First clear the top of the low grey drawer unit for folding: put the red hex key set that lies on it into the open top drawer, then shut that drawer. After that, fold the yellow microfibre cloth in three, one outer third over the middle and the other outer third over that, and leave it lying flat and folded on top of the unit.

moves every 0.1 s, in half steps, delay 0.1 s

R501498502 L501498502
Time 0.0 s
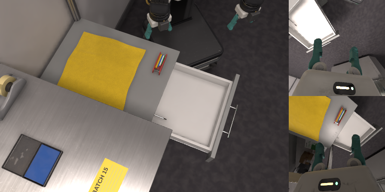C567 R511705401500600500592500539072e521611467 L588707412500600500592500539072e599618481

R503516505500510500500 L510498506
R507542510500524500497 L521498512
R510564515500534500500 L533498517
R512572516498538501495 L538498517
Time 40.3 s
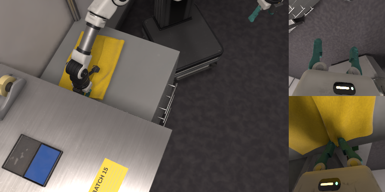C567 R433770367496600491591500458007e474681429 L609707421500600500592500539072e605615489

hold
hold
hold
hold
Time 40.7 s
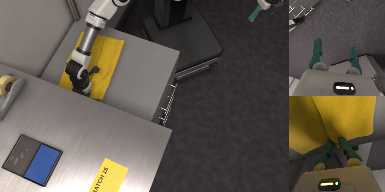C567 R432770366496600491591500458019e474682429 L609707421500600500592500539072e605615489

hold
R501496502500500500512
R499494503
R496490504
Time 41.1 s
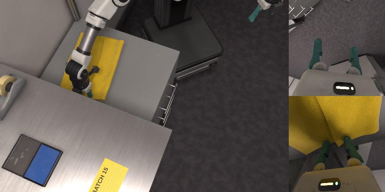C567 R432770366496600491591500458035e474682429 L609707421500600500592500539072e605615489

R495474507
R496462509
R497466508
hold
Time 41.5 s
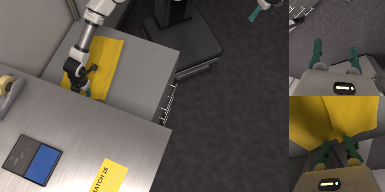C567 R431765367496599491591500458035e473678430 L609707421500600500592500539072e605615489

R502496504500500500500
hold
hold
hold
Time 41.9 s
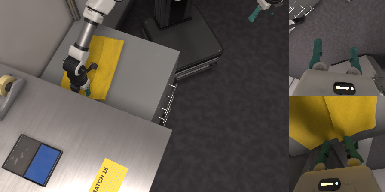C567 R431765368496599491591500458035e473676430 L609707421500600500592500539072e605615489

hold
R506480530500498500500
R511464562502496499500
R507456599504494498500
R501466618505492497500
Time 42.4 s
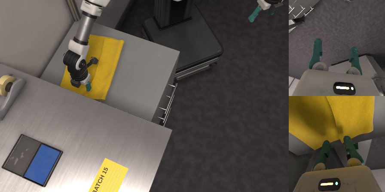C567 R432761374496600491591500460035e471669433 L609707421500600500592500539072e605615489

R492480631507490496500e477432574
R488492633507490496497e478448573
R485500632505492497500e478460573
R485504632505492497500e482468572
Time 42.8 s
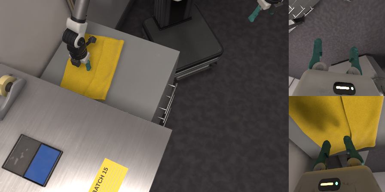C567 R431758397497600494594500465035e467654446 L609707421500600500592500539072e605615489

R485506632505492497500
R483504631505492497500
R484504633505494497500
R483504631505494497500
